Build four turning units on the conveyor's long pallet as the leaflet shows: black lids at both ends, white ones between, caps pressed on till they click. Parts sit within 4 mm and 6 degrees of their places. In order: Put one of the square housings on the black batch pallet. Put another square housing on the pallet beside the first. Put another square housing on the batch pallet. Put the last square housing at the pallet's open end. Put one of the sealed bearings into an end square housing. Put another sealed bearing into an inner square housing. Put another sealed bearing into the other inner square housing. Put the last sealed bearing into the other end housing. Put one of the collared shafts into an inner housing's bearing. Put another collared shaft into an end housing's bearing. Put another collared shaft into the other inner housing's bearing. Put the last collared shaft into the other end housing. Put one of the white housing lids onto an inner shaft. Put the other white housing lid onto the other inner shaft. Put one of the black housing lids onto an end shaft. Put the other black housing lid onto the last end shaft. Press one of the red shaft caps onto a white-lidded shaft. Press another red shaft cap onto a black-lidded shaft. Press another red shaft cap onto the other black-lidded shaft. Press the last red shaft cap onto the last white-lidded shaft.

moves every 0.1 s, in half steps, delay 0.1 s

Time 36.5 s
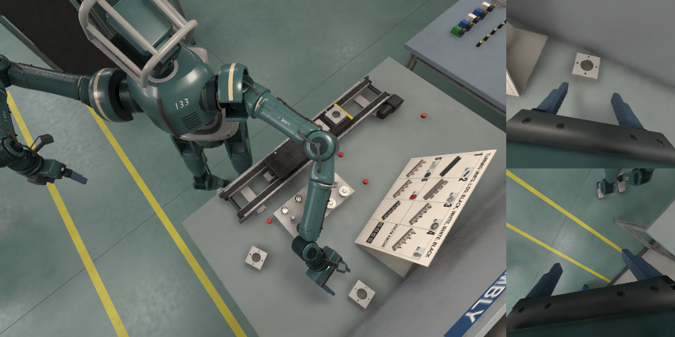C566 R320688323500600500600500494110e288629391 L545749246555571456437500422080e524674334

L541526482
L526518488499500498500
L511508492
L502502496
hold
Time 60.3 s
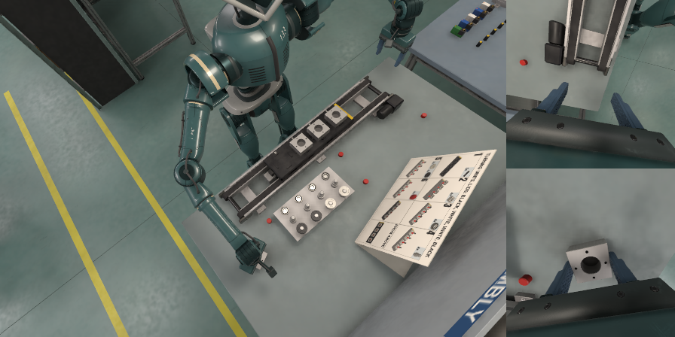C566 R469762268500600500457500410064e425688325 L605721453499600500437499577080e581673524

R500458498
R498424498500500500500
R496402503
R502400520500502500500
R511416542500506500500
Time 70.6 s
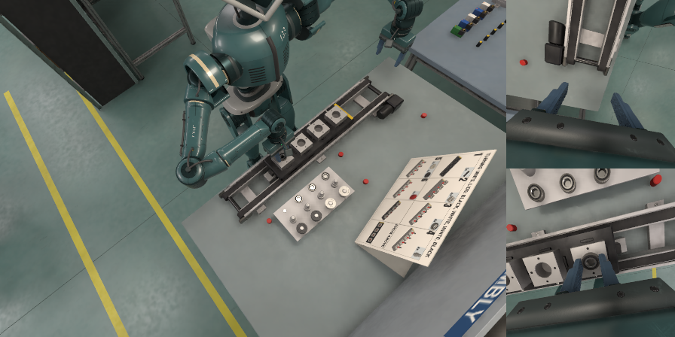C566 R497737359511599487423500436031e429683324 L605721453499600500437499577080e581674524

R498508504505500505500
R496508503513500510500
R498506502517500512500
R500506500515500512500
R500504500511500509500
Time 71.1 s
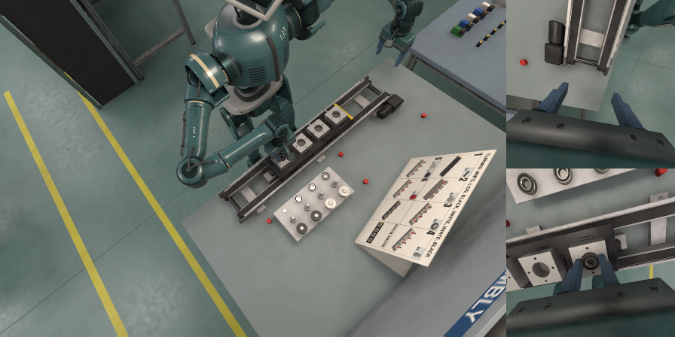C566 R497738360503600497423500436031e430684324 L605721453499600500437499577080e581674524

R500504500507500505500
hold
hold
R500502500500500500514
R500502500500500500511
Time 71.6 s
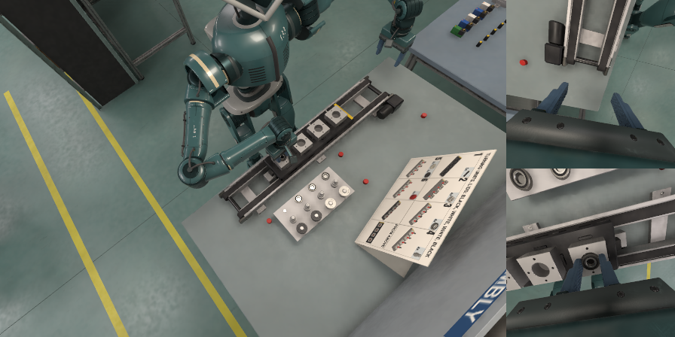C566 R497738360500600500423500436032e430684324 L605721453499600500437499577080e581674524

hold
hold
hold
hold
R503486492
R509470479
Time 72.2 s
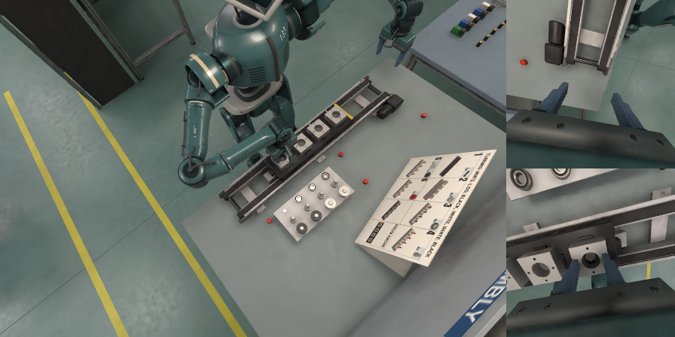C566 R497737359500600500423500436042e430683324 L605721453499600500437499577080e581674524

R521472448
R530484419
R534494401
R537498396
R534514401e512496499
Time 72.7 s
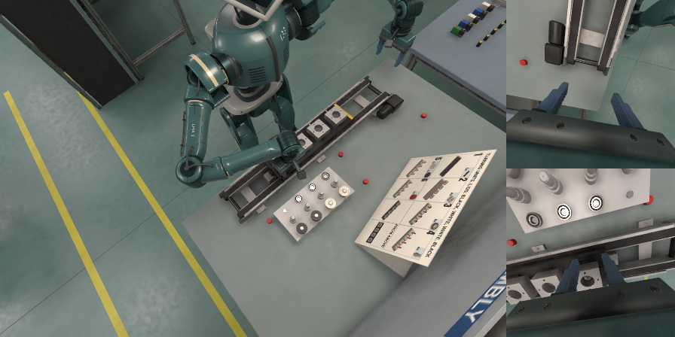C566 R505733339500600500423500436042e431681324 L605721453500600500437499577080e581674524

R529530411e518504500
R523548430e520510500
R516556452e516520502
R512544471
R508530483
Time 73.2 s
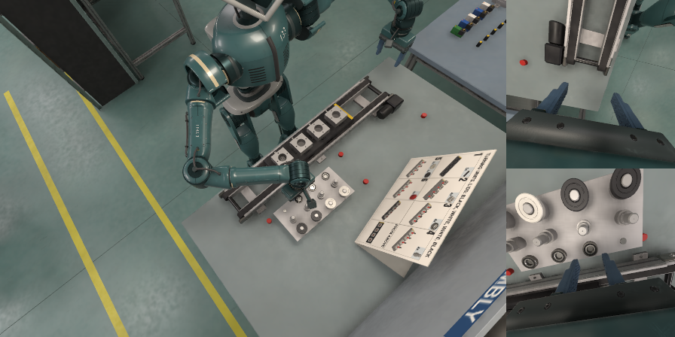C566 R510744322500600501423500436042e435684324 L605721453499600500437499577080e581674524

R505514493
hold
hold
hold
hold
R500510500
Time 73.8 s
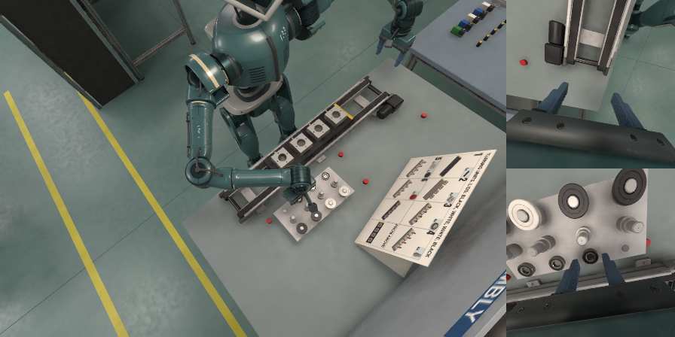C566 R511746321500600500423500436042e435684324 L605721453499600500437499577080e581674524

R500518500
R500520500
R500516498
R500510498
hold
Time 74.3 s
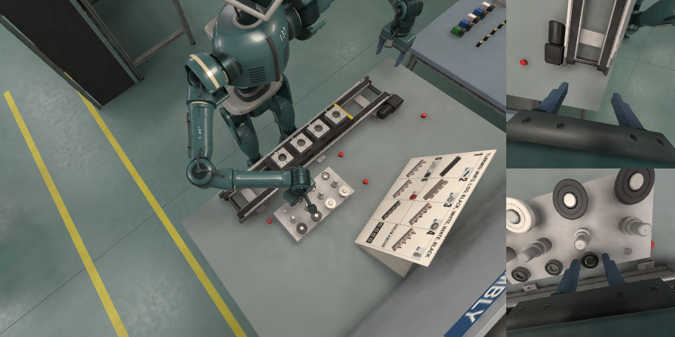C566 R511750321500600500423500436042e436686324 L605721453499600500437499577080e581674524

hold
hold
R500500500500500500477
hold
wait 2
R500500500
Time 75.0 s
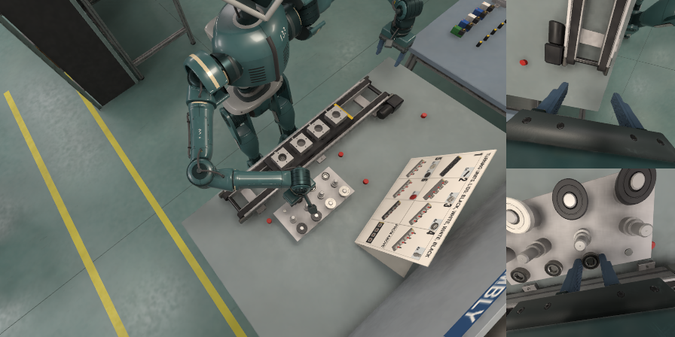C566 R511750321500600500423500436031e436686324 L605721453499600500437499577080e581674524

hold
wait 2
R500480500
R500456500
R500428498
R500418504
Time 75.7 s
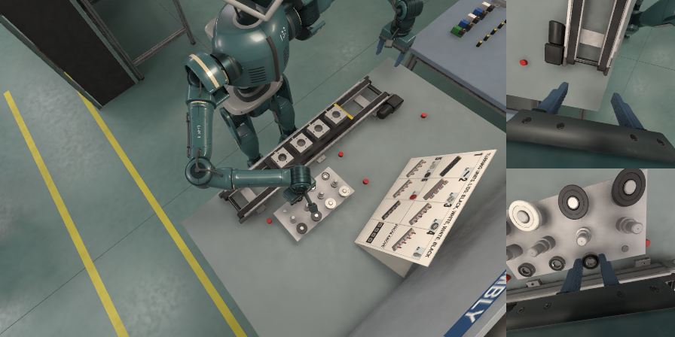C566 R511742321500600500423500436031e435683324 L605721453499600500437499577080e581674524

R504432535496500498500
R505462571495500495500
R509484594493500493500
R512494602493500493500
R513502604491500493500
